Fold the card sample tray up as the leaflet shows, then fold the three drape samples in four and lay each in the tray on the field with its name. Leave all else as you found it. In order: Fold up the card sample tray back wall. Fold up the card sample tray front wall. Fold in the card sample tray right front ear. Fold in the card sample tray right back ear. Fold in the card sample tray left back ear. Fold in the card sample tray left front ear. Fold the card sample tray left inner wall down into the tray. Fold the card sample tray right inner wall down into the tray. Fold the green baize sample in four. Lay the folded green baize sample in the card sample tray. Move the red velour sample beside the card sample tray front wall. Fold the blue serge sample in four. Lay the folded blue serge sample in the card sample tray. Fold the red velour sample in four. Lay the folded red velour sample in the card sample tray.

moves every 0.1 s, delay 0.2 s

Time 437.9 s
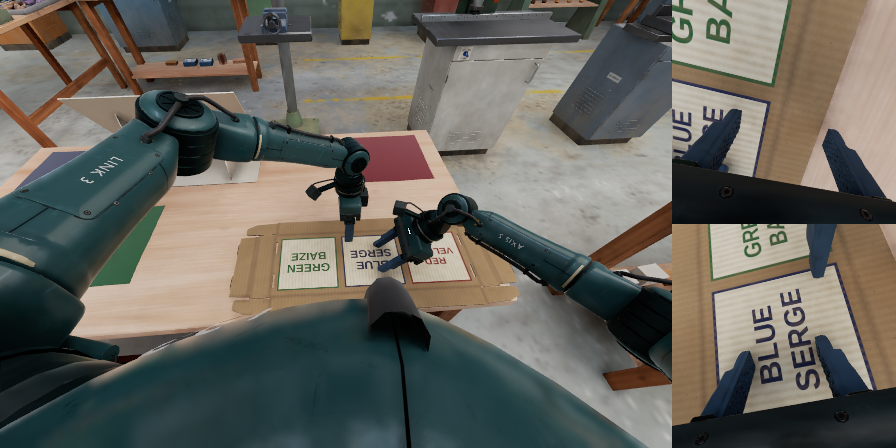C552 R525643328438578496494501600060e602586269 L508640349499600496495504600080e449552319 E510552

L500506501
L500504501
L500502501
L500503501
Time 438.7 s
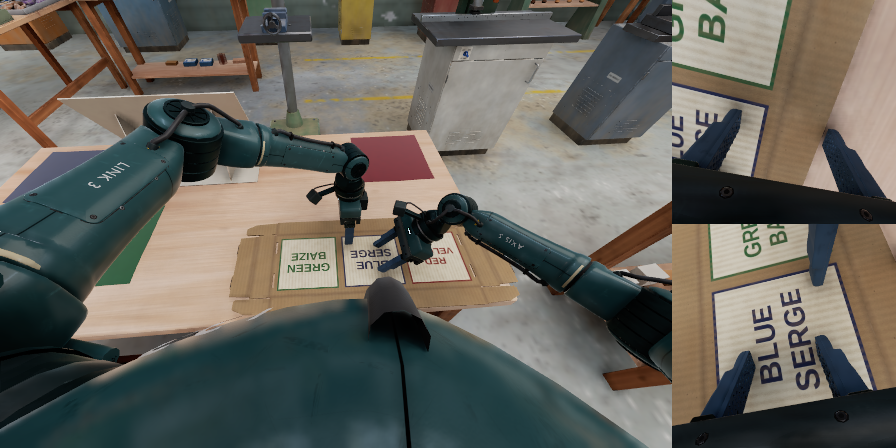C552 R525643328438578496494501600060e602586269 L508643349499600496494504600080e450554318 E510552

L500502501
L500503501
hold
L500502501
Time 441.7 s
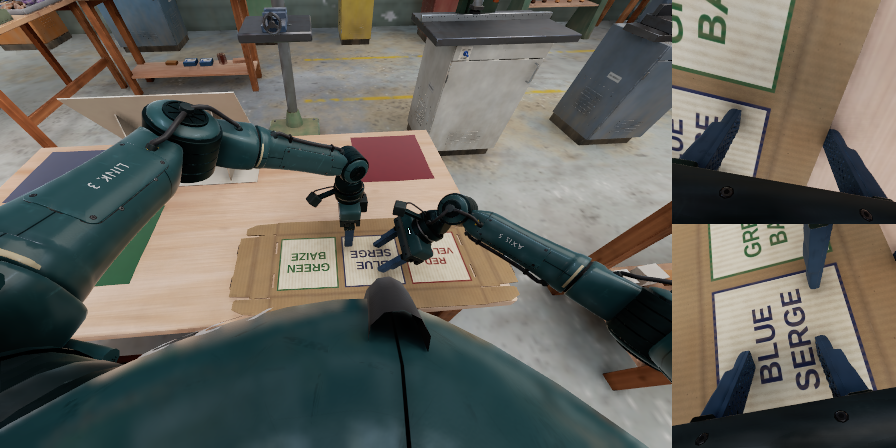C552 R525643328437578496494501600060e602586268 L508644349499600497494503600081e449554318 E510552

L500501500499500500500
hold
hold
hold
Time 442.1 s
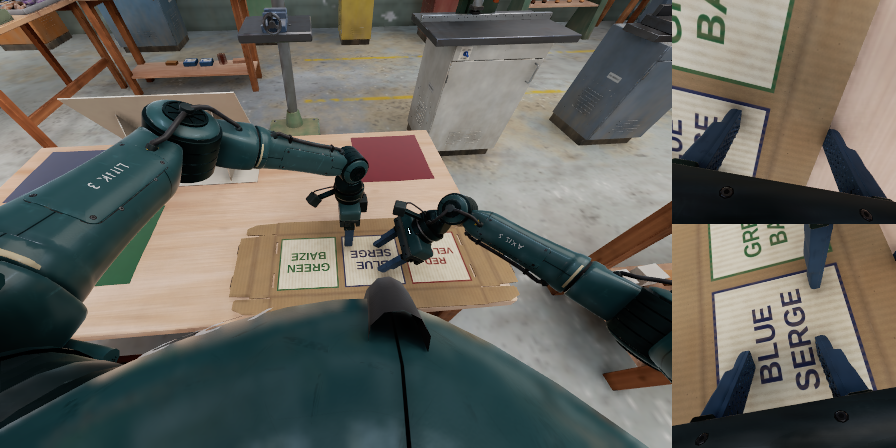C552 R525643328438578496494501600060e602586269 L508644349500600497494503600080e449554318 E510552

L500501499
L500501499499500500500
L500501498
L500501497
L501500497
L501499497
L500497497
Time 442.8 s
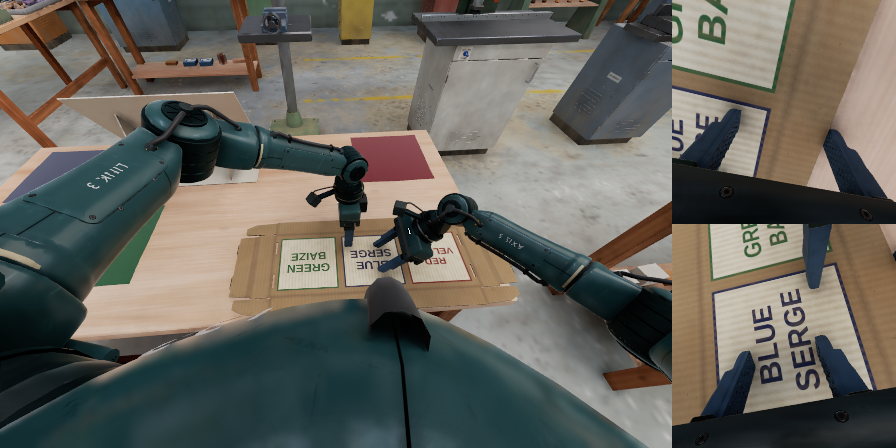C552 R525643328437578496494501600060e602586268 L508644348500600497494503600082e449554318 E510552

L500496497
L501496497
L501496498499500500500
L500496500
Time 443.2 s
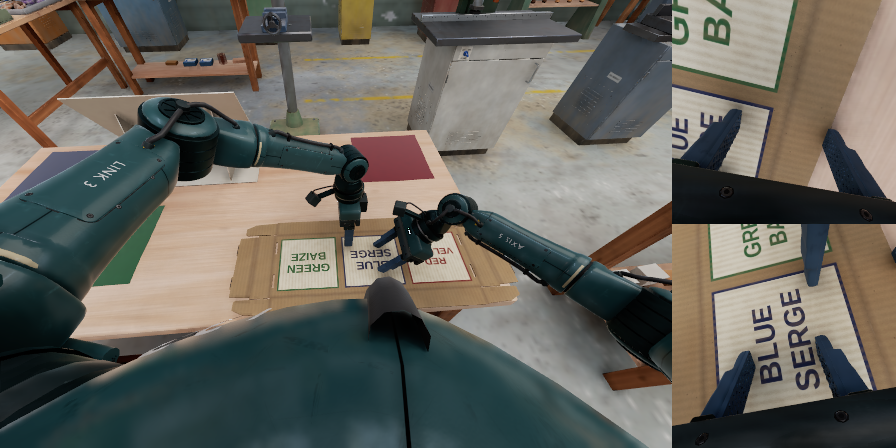C552 R525643328438578495494501600060e602586269 L508643347499600496494504600080e449554319 E510552

L500496500
L500496500
L500495500
L500496500
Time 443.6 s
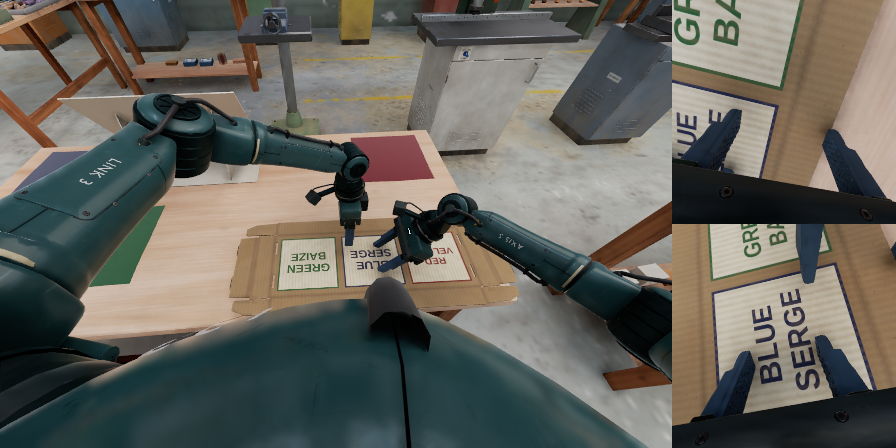C552 R525643328438578495494501600060e602586269 L508641347500600496494504600080e448552319 E510552

L501496499
L501497499
L501497499
hold
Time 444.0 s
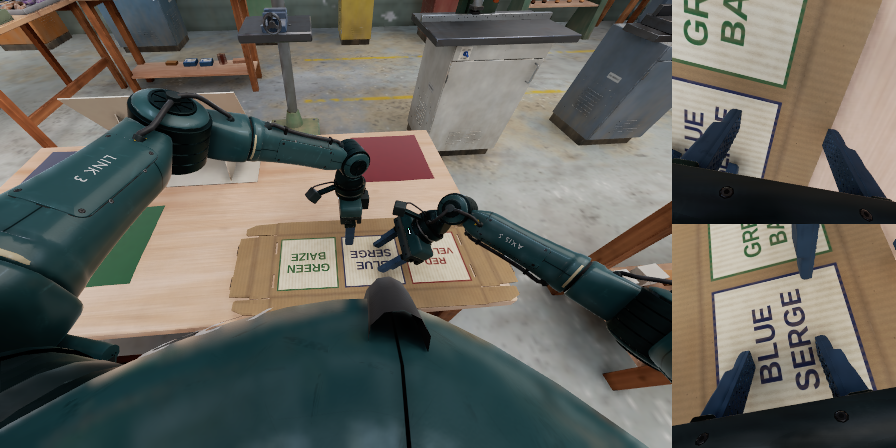C552 R525643328438578495494501600060e602586269 L508638346500600495494504600080e447551319 E510552

L500500500
hold
hold
hold
hold
